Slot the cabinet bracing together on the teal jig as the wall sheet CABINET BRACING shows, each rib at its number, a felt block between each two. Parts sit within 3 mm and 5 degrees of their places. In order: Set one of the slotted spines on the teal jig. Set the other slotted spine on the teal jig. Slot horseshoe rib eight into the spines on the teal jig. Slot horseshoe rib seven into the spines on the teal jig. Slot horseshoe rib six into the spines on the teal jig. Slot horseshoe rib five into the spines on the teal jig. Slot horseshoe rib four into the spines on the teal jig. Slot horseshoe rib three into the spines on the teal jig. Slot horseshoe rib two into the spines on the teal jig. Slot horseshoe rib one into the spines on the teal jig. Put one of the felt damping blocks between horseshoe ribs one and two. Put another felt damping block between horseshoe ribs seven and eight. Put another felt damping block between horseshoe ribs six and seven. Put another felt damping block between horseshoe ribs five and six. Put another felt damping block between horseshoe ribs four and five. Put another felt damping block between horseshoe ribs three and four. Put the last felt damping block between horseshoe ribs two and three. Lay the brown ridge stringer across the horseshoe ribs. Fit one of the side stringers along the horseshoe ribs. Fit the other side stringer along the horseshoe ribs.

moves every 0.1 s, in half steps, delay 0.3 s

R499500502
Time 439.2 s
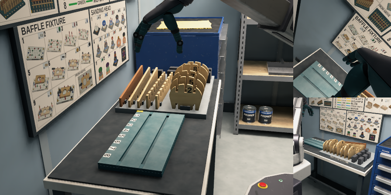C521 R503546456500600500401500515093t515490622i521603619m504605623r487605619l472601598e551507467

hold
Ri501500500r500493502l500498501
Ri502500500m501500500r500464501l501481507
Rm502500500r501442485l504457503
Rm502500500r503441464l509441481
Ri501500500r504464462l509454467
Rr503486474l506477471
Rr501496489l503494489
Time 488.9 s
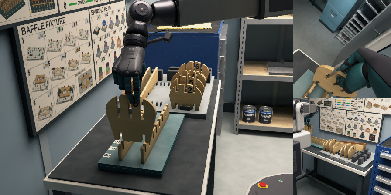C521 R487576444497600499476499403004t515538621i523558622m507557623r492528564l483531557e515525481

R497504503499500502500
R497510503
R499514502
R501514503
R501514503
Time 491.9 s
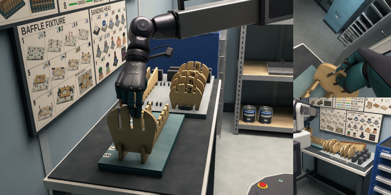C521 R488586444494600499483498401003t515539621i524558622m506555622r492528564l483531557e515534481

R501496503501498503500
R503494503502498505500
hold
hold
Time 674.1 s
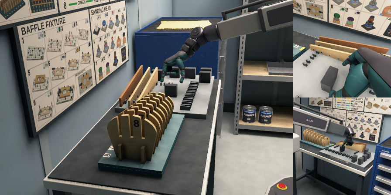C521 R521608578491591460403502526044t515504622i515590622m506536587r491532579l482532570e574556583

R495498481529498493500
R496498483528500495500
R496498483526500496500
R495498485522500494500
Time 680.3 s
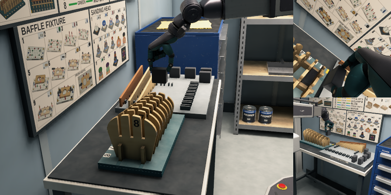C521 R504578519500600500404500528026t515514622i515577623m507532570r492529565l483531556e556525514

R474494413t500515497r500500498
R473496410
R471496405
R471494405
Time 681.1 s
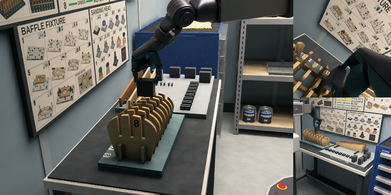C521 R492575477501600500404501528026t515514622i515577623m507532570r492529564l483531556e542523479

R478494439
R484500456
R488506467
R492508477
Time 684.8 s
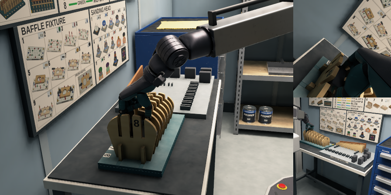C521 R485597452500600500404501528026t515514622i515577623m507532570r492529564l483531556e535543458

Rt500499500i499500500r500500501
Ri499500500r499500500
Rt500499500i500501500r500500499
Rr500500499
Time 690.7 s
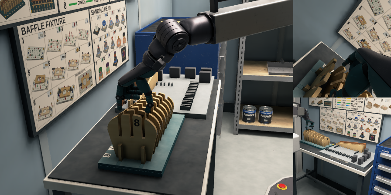C521 R485584454500600500404501528041t515506622i515588622m506536587r492532578l482532570e536530462

R525508595
R526510593
R527512592
R527512592
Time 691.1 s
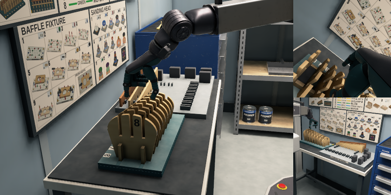C521 R490583473500600499404500527041t515506622i515588622m506536587r492532578l482532570e542531479

R526512593
R523510594
R521506594
R523506594
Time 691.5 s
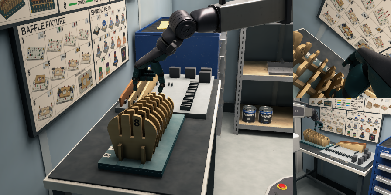C521 R496585493500600499404501527041t515506622i515588622m506536587r492532578l482532570e549533497

R525508595
R526510593
R522510592
R515508593
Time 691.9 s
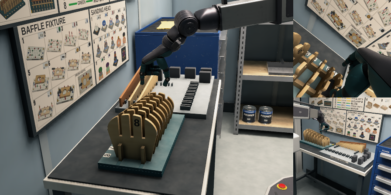C521 R502587514500600499404500527041t515506622i515588622m506536587r492532578l482532570e555534515

R506504594
R502504594
R500504598
R501504600
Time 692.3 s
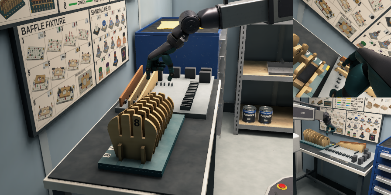C521 R506589534500600499404501527041t515506622i515588622m506536587r492532578l482532570e558535532

R503504601
R504506599
R501508600502500501500
R499508595
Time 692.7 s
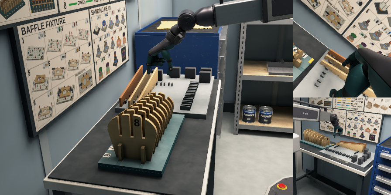C521 R506590555501600499404501527041t515506622i515588622m506536587r492532578l482532570e558536550

R499508595
R499508595500498500500
R498510592
R497510594
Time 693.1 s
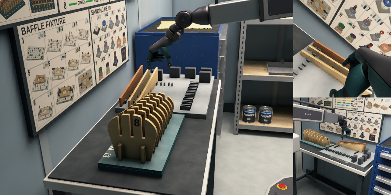C521 R506592577500600500404500527041t515506622i515588622m506536587r492532578l482532570e557538568

R499510595
R501510596
R501510596502500501500
R502510594
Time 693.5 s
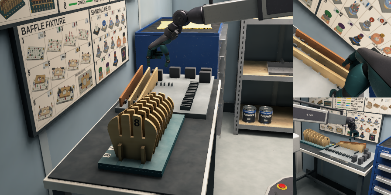C521 R506594598500600499403501526041t515506622i515588622m506536587r492532578l482532570e556540587

R502508588
R501508574
R501510559
R502520542
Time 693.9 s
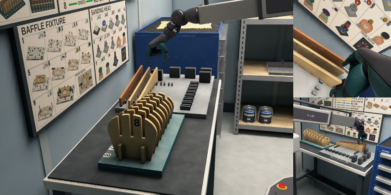C521 R506596619500600500403500526041t515506622i515588622m506536587r492532578l482532570e555542605

R501528524
R501530509
R501530503
R500524500
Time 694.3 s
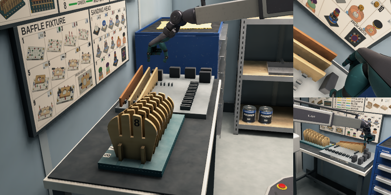C521 R506599631500600500403500526041t515506622i515588622m506536587r492532578l482532570e554546614

R498516499
R498508499500498500500
hold
hold
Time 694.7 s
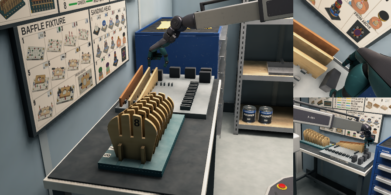C521 R507605632500600500403500526041t515506622i515588622m506536587r492532578l482532570e554550614

hold
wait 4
R501506498
R502514496
R500518496
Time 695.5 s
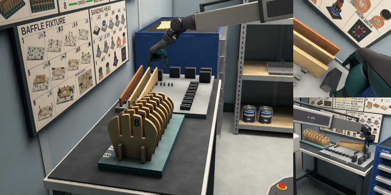C521 R506606632500600500403500525041t515506622i515588622m506536587r492532578l482532570e554551614

R499520497
R501518498
R500512500
R500506500
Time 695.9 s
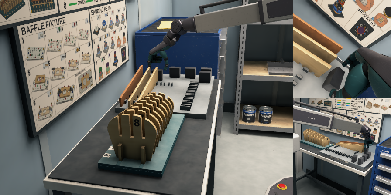C521 R507609631500600500403500525041t515506622i515588622m506536587r492532578l482532570e555554614

hold
hold
hold
Rt500502500i500489501
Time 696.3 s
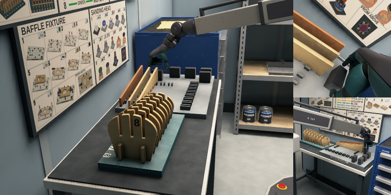C521 R507611631500600500403500525041t515506622i515588622m506536587r492532578l482532570e555555614

Rt500504500i500488501
Ri500489501
Ri500494500
Rt500502500i500498500
Rt500501500i500501500m500500499
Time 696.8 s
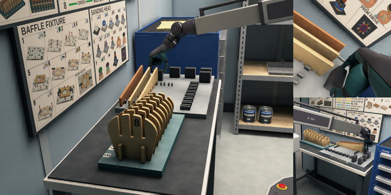C521 R507611631500600500403500525033t515509622i515578623m506536587r492532578l482532570e555555614

Rt501508500i501496500m500498496r500499496l501499498
Rt501512499i501488499l501499496
Rt501512499m501498496r500499496l502499496
Rt501519497i501481497m501498496r500499496l502500496
Rm500498496r500499496l502500496
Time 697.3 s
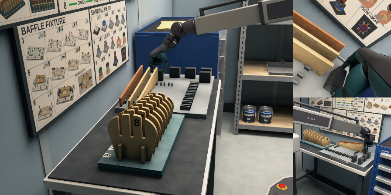C521 R507611631500600500403500525029t515512622i516576623m506535584r492531576l482531568e555555614

Rm500499496r500499496l501499496
Rm500499496r500499496l500499496
R500494500m500499496r500499496l500499496
R499484502m500499496r500499496
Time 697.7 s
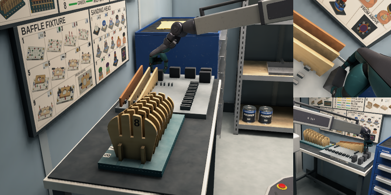C521 R507611631500600500403500525027t515512622i515576623m507533579r492530572l484531563e555555614

R499468502m500499496r500499496l501501498
R500452500m500500496r500500496
R497432501
R495414502
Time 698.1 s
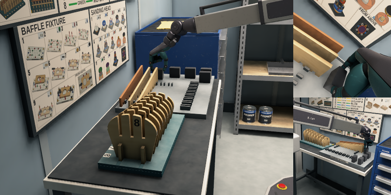C521 R507607631500600500403500525026t515513622i514576623m507532574r492529567l483530558e555552614

R496412494t500518497m500500498r500500497l500500499
R496424479
R497446455
R498472432
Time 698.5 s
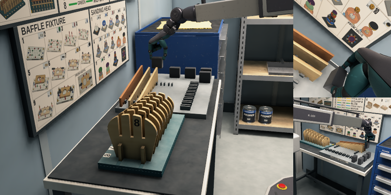C521 R506590631500600500403500525027t515512622i514576623m507532571r492529565l484531557e555537613

R499490415
R500494402500502500500
R502492397
R501490400
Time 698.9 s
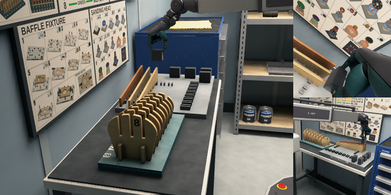C521 R506582617500600500403500525027t514512622i514576623m507532570r492529564l483531556e555530601

R498490402
R496492401
R494496400
R493498404
